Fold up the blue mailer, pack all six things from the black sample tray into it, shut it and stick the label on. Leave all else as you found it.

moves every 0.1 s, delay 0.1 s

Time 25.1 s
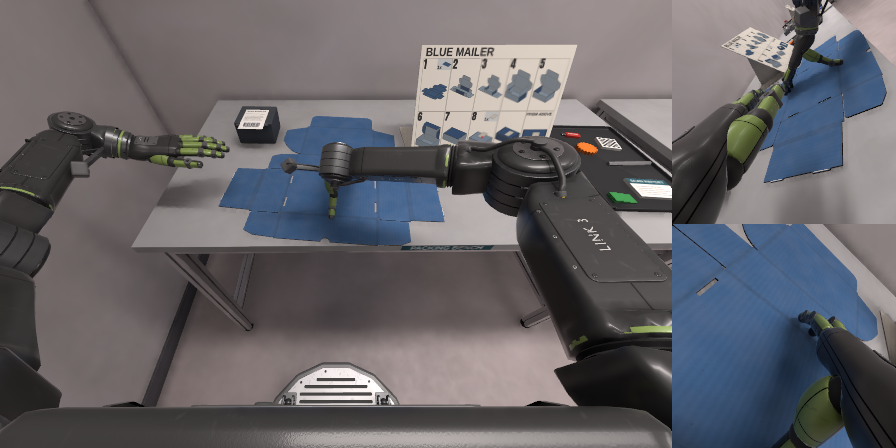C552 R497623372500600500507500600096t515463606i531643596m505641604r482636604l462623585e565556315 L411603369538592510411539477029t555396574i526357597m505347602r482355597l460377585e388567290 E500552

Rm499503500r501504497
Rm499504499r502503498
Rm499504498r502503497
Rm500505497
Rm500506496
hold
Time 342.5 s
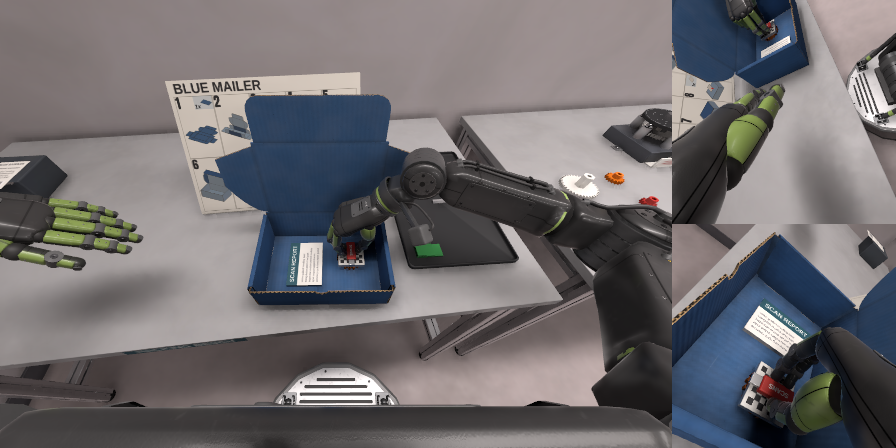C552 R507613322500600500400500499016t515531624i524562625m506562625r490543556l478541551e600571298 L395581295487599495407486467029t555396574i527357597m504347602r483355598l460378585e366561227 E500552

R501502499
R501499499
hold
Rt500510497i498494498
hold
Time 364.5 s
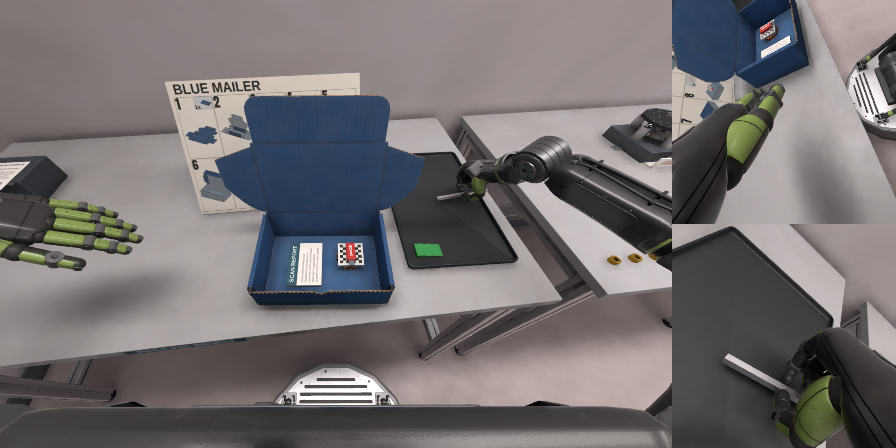C552 R583617367500600500488500599000t518535607i519556608m507545562r489543556l478542551e621566275 L395581295487599495407486467029t555396574i527357597m504347602r483355598l460378585e366561227 E500552

R507501501
R505502501
R504502501
hold
hold
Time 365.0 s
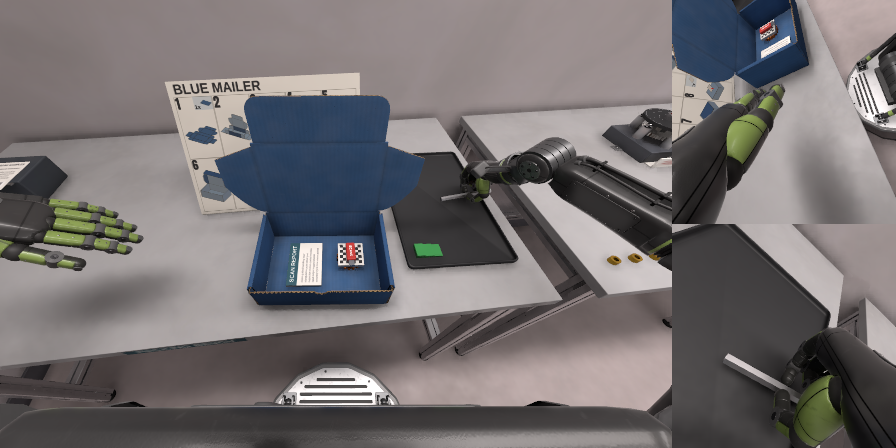C552 R586618368500600500488500599000t518535607i519556608m507545562r489543556l478542551e622566275 L395581295487599495407486467029t555396574i527357597m504347602r483355598l460378585e366561227 E500552

hold
R500499499
R500500499
R501502499
R501502499
R501502499
hold
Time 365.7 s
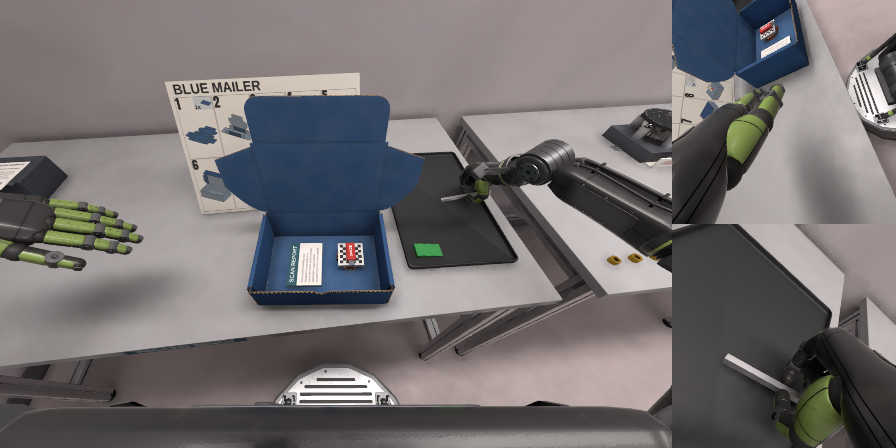C552 R586619368500600500488500599000t518535607i519556608m507545562r489543556l478542551e622567274 L395581295487599495407486467029t555396574i527357597m504347602r483355598l460378585e366561227 E500552

R500501499
hold
hold
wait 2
R500500500
R500501500
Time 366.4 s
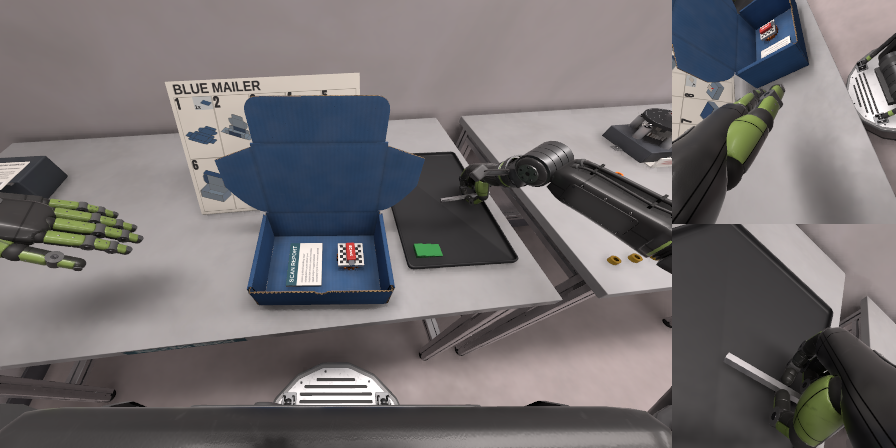C552 R586620367500600500488500599000t518535607i519556608m507545562r489543556l478542551e622567274 L395581295487599495407486467029t555396574i527357597m504347602r483355598l460378585e366561227 E500552

R501501500
R501501500
R500499500
hold
hold
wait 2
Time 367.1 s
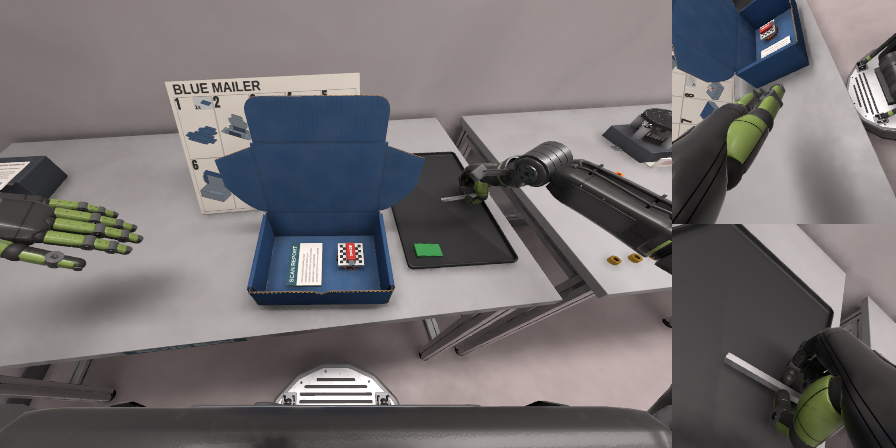C552 R586620368500600500488500599000t518535607i519556608m507545562r489543556l478542551e622567275 L395581295487599495407486467029t555396574i527357597m504347602r483355598l460378585e366561227 E500552

hold
Rt501503499i501496498
Rt499500500i500499500
Rt500498500i500502500
Rt500495501i499505500
Rt499489499i498512499m500499503r500499502l500499501
Ri499511500m500499506r500498504l500500503
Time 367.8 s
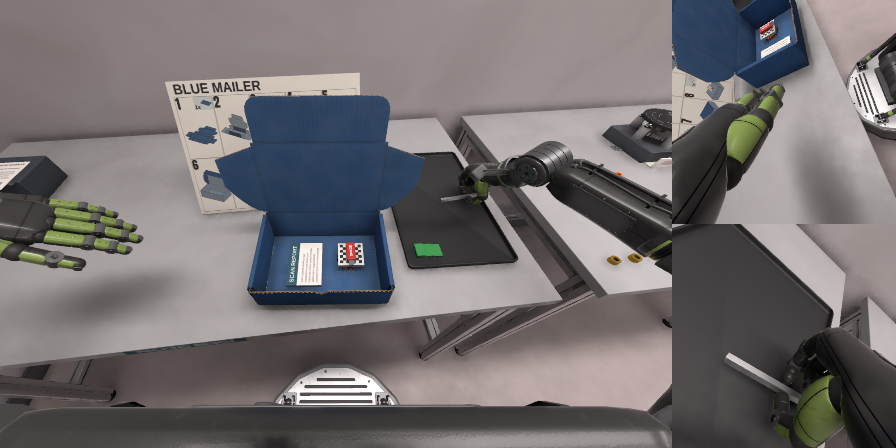C552 R586620368500600500488500599005t518532607i518559608m507545563r489543556l478542551e622567275 L395581295487599495407486467029t555396574i527357597m504347602r483355598l460378585e366561227 E500552

Rt499495500r500499503l500499504
Rt500499500m500500506r500499507l501497504
Rm500500505l501498505
Rm500499505
hold
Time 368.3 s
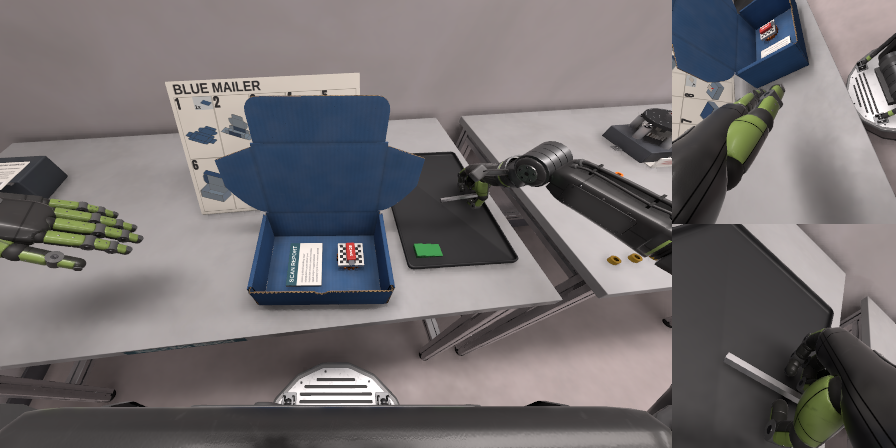C552 R586620368500600500488500599017t517525606i517569608m507544572r490541564l479539558e622567275 L395581295487599495407486467029t555396574i527357597m504347602r483355598l460378585e366561227 E500552

Rr500500501l500500501
R501497499
R500492499
R500488499
R499487499
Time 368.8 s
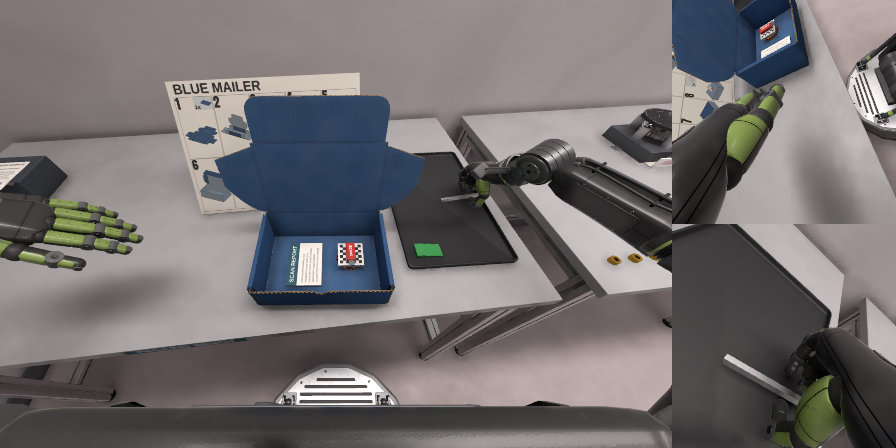C552 R586618368500600500488500599016t517525606i517569608m507543574r490541566l478539559e622567274 L394581295487599495407486467029t555396574i527357597m504347602r483355598l460378585e365561227 E500552

R498487500
R498488500
R499491500
R500495500
hold
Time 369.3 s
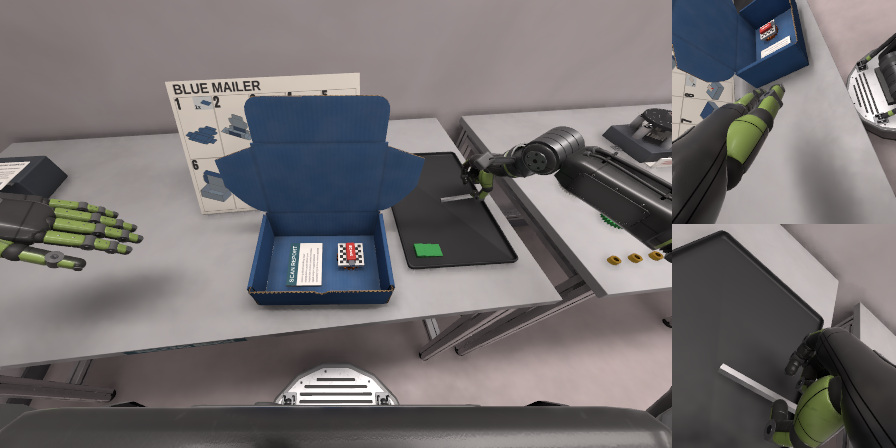C552 R585613368500600500488500599016t517525606i517569608m507543574r490541566l478539559e622565275 L395581295487599495407486467029t555396574i527357597m504347602r483355598l460378585e366561227 E500552

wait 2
R500499499t501498504i499504506m499500505
Rt501489514i500515515m498505523
Rt500476518i503528516m498528544
Rt498470512i505529509m501552543
Rt499474503i503515502m503553527
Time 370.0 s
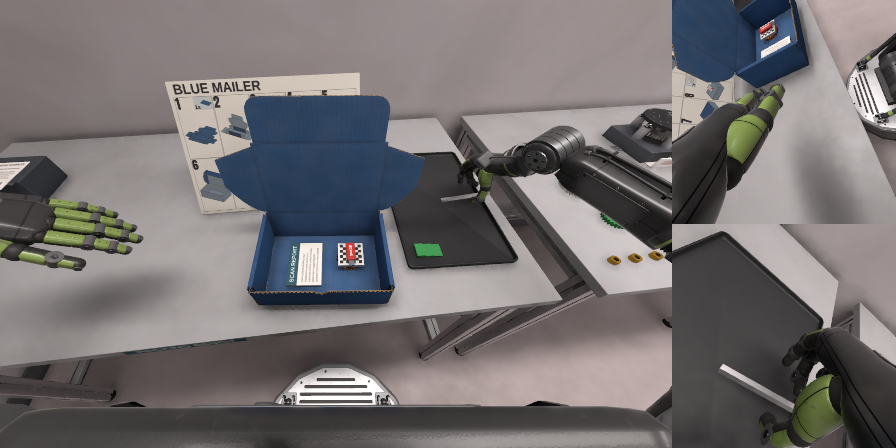C552 R585613368500600500488500599052t518508623i519593625m505556610r490541566l478539559e622565275 L395581295487599495407486467029t555396574i527357597m504347602r483355598l460378585e366561227 E500552

Rt498486499i504508499m501536508
Rm500518500
Rt499498499
hold
Rt500505501i500495501m500494500
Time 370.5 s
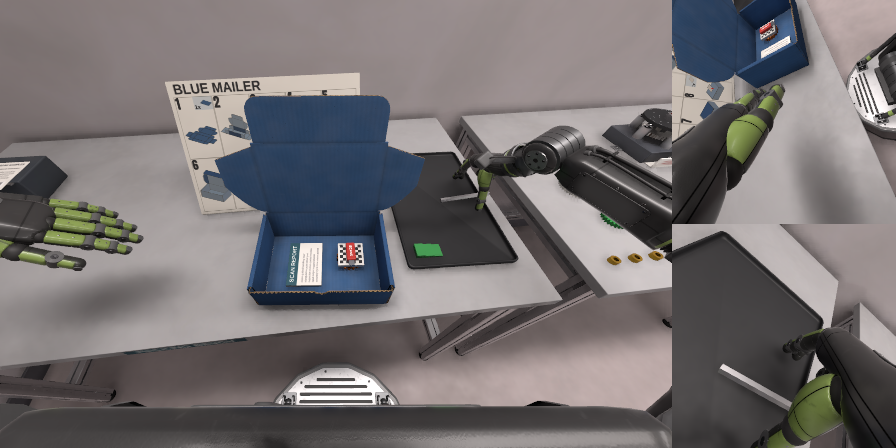C552 R585613368500600500488500599096t515488623i524606624m506606625r490541566l478539559e622565275 L395581295487599495407486467029t555396574i527357597m504347602r483355598l460378585e366561227 E500552

R500500499500500499500t500517501i500488501m500487500
R499501499501500497500i500487500m500487500
R498503500502499496500t500513500i500489500m500488500
R498504499503499496500t499513500i500488500m500488500
R499504499502500497500t499515500i500487500m500488500
